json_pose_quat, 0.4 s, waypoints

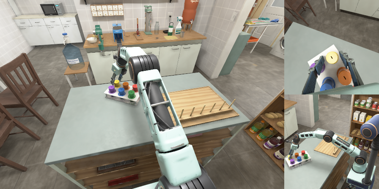R 791 133 102, 34 26 -90, 60 -80 0, 62. Base. Camera 1 116 643, 72 -17 -67, -23 -97 0
{"arm": {"position": [0.791, 0.133, 0.102], "rotation": [0.072, -0.925, -0.310, -0.208], "gripper": 0.062}, "base": [0.000, 0.000, 0.000]}

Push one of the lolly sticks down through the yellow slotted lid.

{"arm": {"position": [0.779, 0.116, 0.126], "rotation": [0.068, -0.927, -0.303, -0.213]}}
